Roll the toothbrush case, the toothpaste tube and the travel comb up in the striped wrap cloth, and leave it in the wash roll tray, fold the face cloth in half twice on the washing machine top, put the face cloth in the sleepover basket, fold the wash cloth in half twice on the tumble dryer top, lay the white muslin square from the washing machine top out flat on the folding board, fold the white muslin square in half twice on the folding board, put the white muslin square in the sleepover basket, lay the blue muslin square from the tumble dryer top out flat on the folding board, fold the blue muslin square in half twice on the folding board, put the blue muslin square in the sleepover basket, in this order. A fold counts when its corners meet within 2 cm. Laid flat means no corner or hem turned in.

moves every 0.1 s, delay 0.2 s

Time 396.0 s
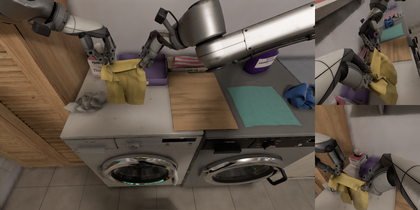C549 R487570360441580491485500599000t517542635i526553635m506554637r489551632e605509314 L458568359508600505417509445000t519449631i525436636m506440634r489443631e375491283 E500549

R501497525501500499500t504533485e486492504 L501498526501506500500t501484492
R501499526t504533485e485494505 L501500527501506500500t501484492
R501502527t504533485 L501503527500505500500t501484492
R501505527t504533485 L501505527500504500500t501484492
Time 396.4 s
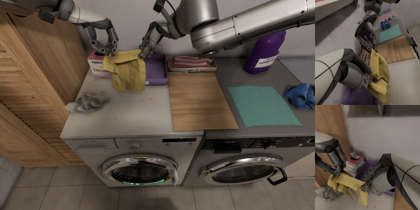C549 R487569372442581492485499599000t517542635i526553635m506554637r489551632e600505315 L458567371508600504412509454000t519449631i525436636m506440634r489443631e377498292 E500549

R502506527t504533485 L502505527501504500500t501484492
R501506525t504533485 L502505526501503500500t501484492
R501505525t504533485 L501505525501503500500t501484492
R501506524t504533485 L501506524501503500500t501484492
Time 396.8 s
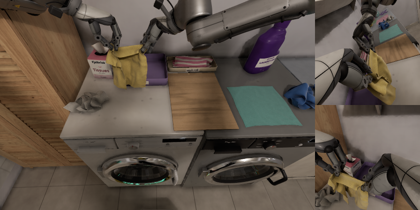C549 R487571384442581491485500599000t517542635i526553635m506554637r489551632e595505317 L458570382509600503409509461000t519449631i525436636m506440634r489443631e382504301 E500549

R501512517t504533485 L501513516501502500500t501484492
R501521505t504533485 L501521505t501484492
R501525496t504533485e503524509 L501525496t501484492
R501524490t504533485e506525507 L501524491t501484492
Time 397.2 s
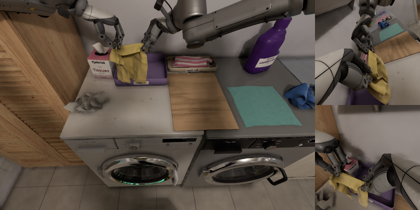C549 R488576392442581492485500599000t517542635i526553635m506554637r489551632e590507320 L458575391509600503407509464000t519449631i525436636m506440634r489443631e387510309 E500549

R501524486500500500500t504533485e508527506 L501523486t501484492
R501524483t504533485 L500523482t501484492
R501522482t504533485 L501522481t501484492
R501522481t504533485 L500522481t501484492
